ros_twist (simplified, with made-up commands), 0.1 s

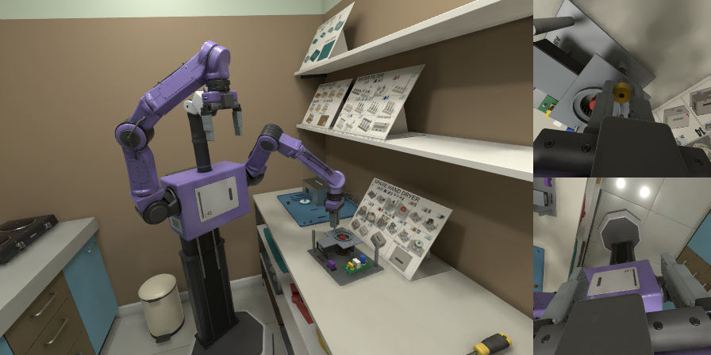R 351 -74 598, 1 0 -100, 0 -100 0, 94. L 451 390 123, -1 0 -100, -12 99 0, 23. Base. Camera 975 -497 682, -70 65 -30, 70 71 -8

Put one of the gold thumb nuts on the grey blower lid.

right_twist: {linear: {x: 0.000, y: 0.000, z: 0.000}, angular: {x: 0.00, y: 0.00, z: 0.00}}
right_gripper: {position: 0.094}
left_twist: {linear: {x: 0.002, y: -0.003, z: -0.023}, angular: {x: 0.00, y: 0.00, z: 0.00}}
left_gripper: {position: 0.017}
cmd_vel: {linear: {x: 0.000, y: 0.000}, angular: {z: 0.00}}
